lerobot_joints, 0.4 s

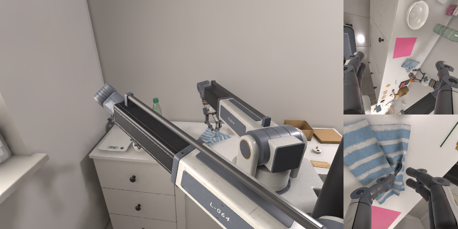R joints 68 89 166 -9 -111 149, 202 -644 873, -28 29 -92, -72 57 40, 19, tips 0 -19 145, 12 17 147, -12 17 147. L joints -35 102 231 33 -92 139, 521 -327 1039, -21 -52 -83, 23 -85 47, 126, tips 0 75 145, 12 -74 147, -12 -74 147. Torso joints 601. Camera 242 363 1478, 18 -87 -46, -98 -18 -5
{"right_j1.pos": 68.0, "right_j2.pos": 88.7, "right_j3.pos": 166.4, "right_j4.pos": -9.2, "right_j5.pos": -110.7, "right_j6.pos": 149.3, "right_grip.pos": 15, "right_thumb_x.pos": 0.0, "right_thumb_y.pos": -18.5, "right_thumb_z.pos": 145.5, "right_index_x.pos": 11.5, "right_index_y.pos": 17.5, "right_index_z.pos": 147.0, "right_middle_x.pos": -11.5, "right_middle_y.pos": 17.1, "right_middle_z.pos": 146.8, "left_j1.pos": -35.3, "left_j2.pos": 101.6, "left_j3.pos": 231.5, "left_j4.pos": 32.8, "left_j5.pos": -92.2, "left_j6.pos": 139.5, "left_grip.pos": 100, "left_thumb_x.pos": 0.0, "left_thumb_y.pos": 75.1, "left_thumb_z.pos": 145.5, "left_index_x.pos": 11.5, "left_index_y.pos": -74.1, "left_index_z.pos": 146.5, "left_middle_x.pos": -11.5, "left_middle_y.pos": -74.1, "left_middle_z.pos": 146.5, "t1.pos": 601.4}

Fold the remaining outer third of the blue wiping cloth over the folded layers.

{"right_j1.pos": 69.0, "right_j2.pos": 92.4, "right_j3.pos": 121.0, "right_j4.pos": -5.4, "right_j5.pos": -105.4, "right_j6.pos": 134.6, "right_grip.pos": 15, "right_thumb_x.pos": 0.0, "right_thumb_y.pos": -19.0, "right_thumb_z.pos": 145.9, "right_index_x.pos": 11.5, "right_index_y.pos": 18.1, "right_index_z.pos": 147.0, "right_middle_x.pos": -11.5, "right_middle_y.pos": 17.4, "right_middle_z.pos": 146.9, "left_j1.pos": -35.4, "left_j2.pos": 101.6, "left_j3.pos": 231.6, "left_j4.pos": 32.8, "left_j5.pos": -92.2, "left_j6.pos": 139.5, "left_grip.pos": 100, "left_thumb_x.pos": 0.0, "left_thumb_y.pos": 75.2, "left_thumb_z.pos": 145.4, "left_index_x.pos": 11.5, "left_index_y.pos": -74.1, "left_index_z.pos": 146.5, "left_middle_x.pos": -11.5, "left_middle_y.pos": -74.1, "left_middle_z.pos": 146.5, "t1.pos": 601.4}
